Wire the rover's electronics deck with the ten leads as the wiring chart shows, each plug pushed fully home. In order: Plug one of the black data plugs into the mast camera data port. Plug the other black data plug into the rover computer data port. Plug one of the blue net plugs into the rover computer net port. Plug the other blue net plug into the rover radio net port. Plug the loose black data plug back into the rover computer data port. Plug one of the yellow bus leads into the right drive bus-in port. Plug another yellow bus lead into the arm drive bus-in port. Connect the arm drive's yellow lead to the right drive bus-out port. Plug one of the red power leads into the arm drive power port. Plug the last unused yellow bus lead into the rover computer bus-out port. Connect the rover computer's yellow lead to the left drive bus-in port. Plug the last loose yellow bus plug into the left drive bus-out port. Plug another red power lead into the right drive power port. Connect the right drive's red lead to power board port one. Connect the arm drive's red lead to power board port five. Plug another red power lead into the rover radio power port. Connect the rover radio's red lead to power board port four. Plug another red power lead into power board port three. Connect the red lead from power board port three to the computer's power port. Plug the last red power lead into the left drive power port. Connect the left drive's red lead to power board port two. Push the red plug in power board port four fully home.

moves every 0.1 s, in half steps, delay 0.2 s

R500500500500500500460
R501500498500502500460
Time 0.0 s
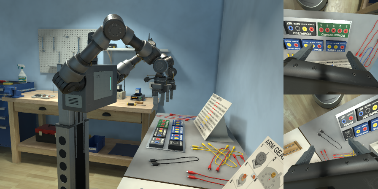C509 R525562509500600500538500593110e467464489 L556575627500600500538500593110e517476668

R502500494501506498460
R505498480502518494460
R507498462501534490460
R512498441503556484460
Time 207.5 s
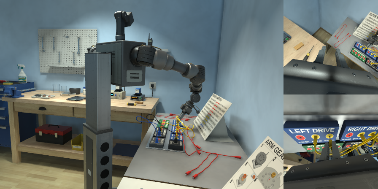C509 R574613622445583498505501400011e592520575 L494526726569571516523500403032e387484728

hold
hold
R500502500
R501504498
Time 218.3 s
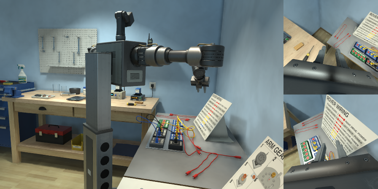C509 R603549582534570563589499454033e578494476 L495526726569571516523500403032e388484728

hold
hold
B500500497
B500500492
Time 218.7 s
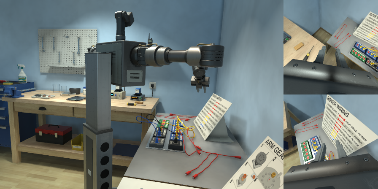C509 R603549582533570563589499454033e578494476 L494525726569571516522500403032e388484728

R500500500 B500500484
B500500475
B500500468
R501502496 L503500499 B500500461
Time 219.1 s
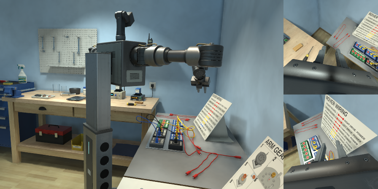C509 R603549577535570562587499451033e574494471 L499526725569571514519500402032e394484730

L503500499 B500500454
B500500447
L501498498 B500500441
R499498497 B500500435
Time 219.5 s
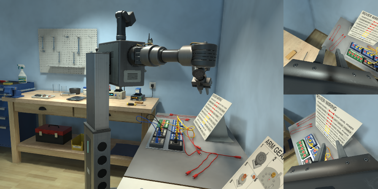C509 R602549562541570558582499443033e563494461 L513526719570571507509500400032e408484735

R499500497500502500500 B500500431
L501500498 B499500426
B499500422
L501500498 B500500418
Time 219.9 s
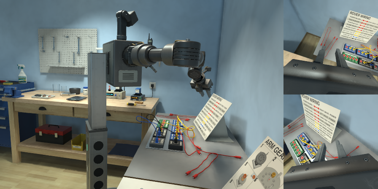C509 R596549535551570549570499428033e539494442 L538525706570571494491500400032e437483741

R499498497 B500500417
B500500414
B500500412
B500500412
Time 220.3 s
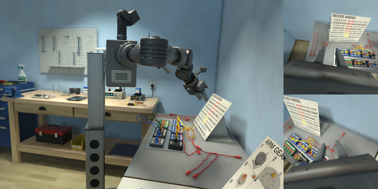C509 R582549503562570535551499414033e505494427 L565526683567571477468500405032e476483741

B499500413
B499500414
B500500415
B500500419
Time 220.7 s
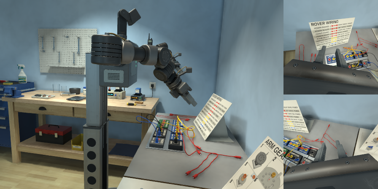C509 R558549473568570519527499404033e464494419 L588526651559571461445500416032e515483730

B500500423
B499500428
B500500431
R499500502 B500500435
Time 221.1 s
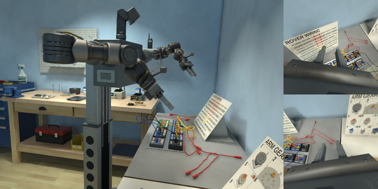C509 R526549450571570500501499400033e417494423 L602526614547571447425500434032e556483706

L499500502 B500500441
L501500503 B499500448
R502500501 B500500455
B500500462
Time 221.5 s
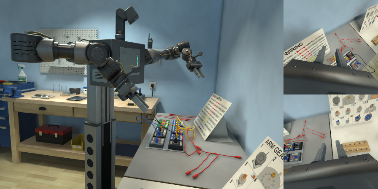C509 R504549440570570488485499401033e396494429 L605526589538571440415500447032e572483691

B500500469
R502500501 B500499477
L499500502 B500499484
R504498501500498500500 L501500504
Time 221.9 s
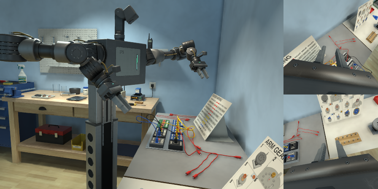C509 R486549435568570480472499404033e377494438 L605525571530571436409500458032e586483675

hold
hold
hold
hold
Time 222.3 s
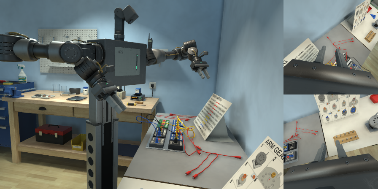C509 R483549434568570479471499404033e375494439 L605525568529571435408500460032e587484674

hold
L500502494500500500503 B500500500
L504510489
L509528469501502498494
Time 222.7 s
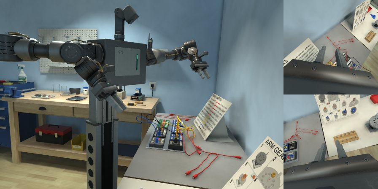C509 R484549434568570479471499404033e375494439 L605525568529571435408500460032e586484674

L514550448
L516578425501502498500
L514602412499502497500
L504622408
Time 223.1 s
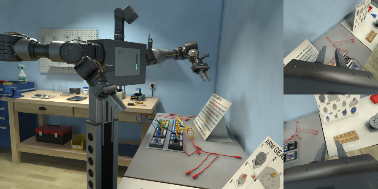C509 R483549435568570479471499404033e375494439 L606530563529571435408501461029e590483669

L494632413500498500500e546538398
L478632424501494503500e542546392
L462630434503490503500e537556388
L436620446505484504500e528556378
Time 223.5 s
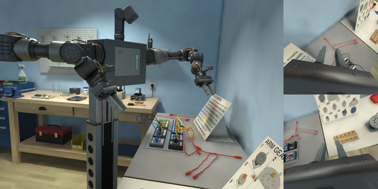C509 R484549434568570479471499404033e375494439 L608552546529571435408502461029e599487651

L419612459508480507500e520552369
L427622479506484506500e505570400
L451638495505490504500
L474644508504494501500
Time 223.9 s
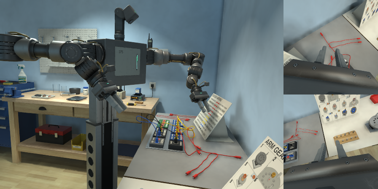C509 R484549434568570479471499404033e375494439 L597575535532574441412500453029e605497628

L486630510502496501500
L494610506e482578492
L495592502500498500500
L498558499
